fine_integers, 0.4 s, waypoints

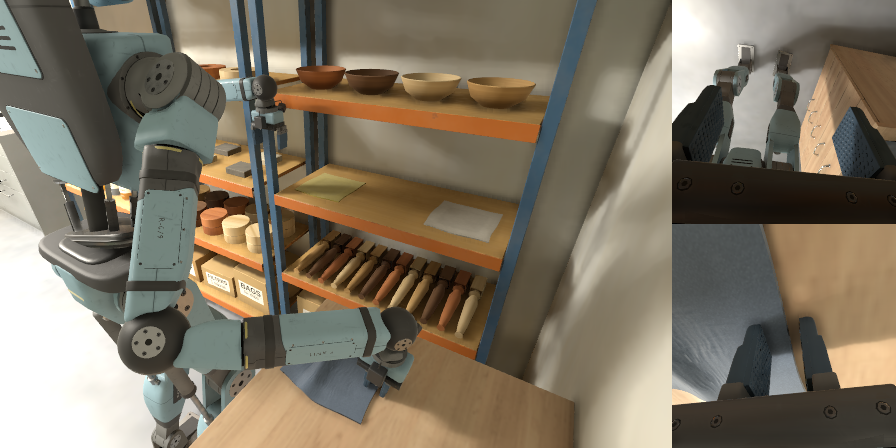R 73 -691 916, 1 15 -99, -1 -99 -15, 27. L 507 -66 1214, 0 0 -100, 0 -100 0, 94. Camera -386 -870 1578, 74 45 -50, 52 -85 0
7349,-69148,91559,-29871,179,-77,2725,50691,-6591,121440,31411,17,-3,9400

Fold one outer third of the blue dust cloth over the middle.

7418,-68697,91119,-29849,166,-75,1781,50685,-6643,121420,31413,18,-6,9400
